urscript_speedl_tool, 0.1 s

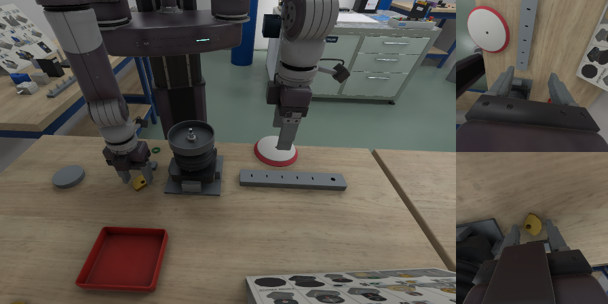R -249 468 389, 0 100 0, -100 0 5, 55. L 126 287 373, 0 100 0, -5 0 -100, 70. Base. Camera 499, 1 68 73, 100 -2 0

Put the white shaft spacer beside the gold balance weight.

speedl(in_tool([0.001, -0.008, -0.188, 0.00, 0.00, 0.00]), a=5) # right
rq_move(127) # right
speedl(in_tool([-0.002, -0.003, -0.002, 0.00, 0.00, 0.00]), a=5) # left
rq_move(64) # left
set_base([0.000, 0.000, 0.00])
